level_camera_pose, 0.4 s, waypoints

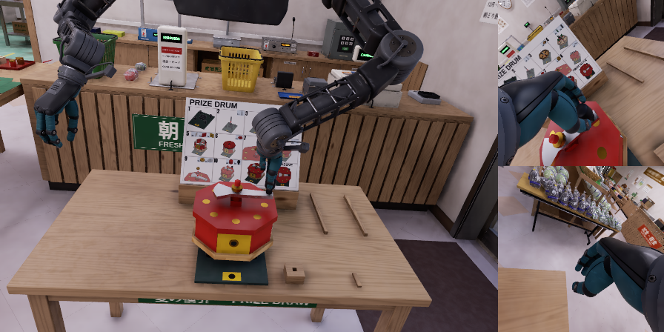R -413 374 753, 0 100 0, -44 0 -90, 22, tips 15 29 124, 24 66 126, 7 65 125, -10 41 66. L 110 477 820, 1 100 0, -13 0 -99, 36, tips 15 -21 124, 24 -72 125, 6 -72 125, -10 -40 66. Base. Camera 1516, 5 47 88, 99 -10 0
R397593438500600500456500410022t500500500i500500500m500500500r500500500 L528619455501600500487500401036t500500500i500500500m500500500r500500500 B500500500

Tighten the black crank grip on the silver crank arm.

Rr500499500 L528619455500600500572500431036m500499500
